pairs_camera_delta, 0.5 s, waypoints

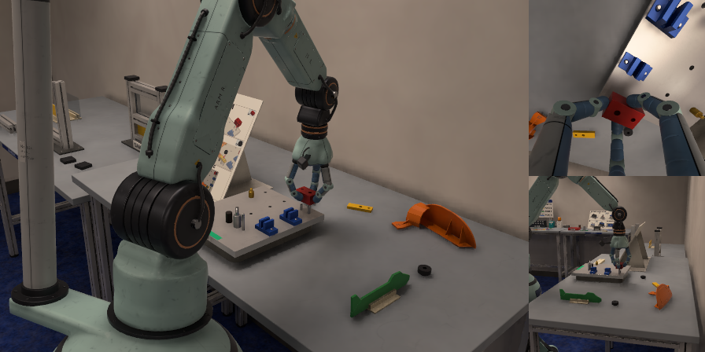R 108 45 1252, -2 92 40, -65 -32 69, 30, tips 0 -21 144, 21 12 145, -21 12 145. Base. Camera 612, 1 -92 -38

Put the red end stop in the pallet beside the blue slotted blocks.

position x=+0 y=+20 z=+8 rotation rx=+0.1 ry=+0.0 rz=+0.0 grip=-15 thumb thumb_x=+0 thumb_y=+16 thumb_z=-7 index index_x=-29 index_y=-12 index_z=-17 middle middle_x=+29 middle_y=-12 middle_z=-17
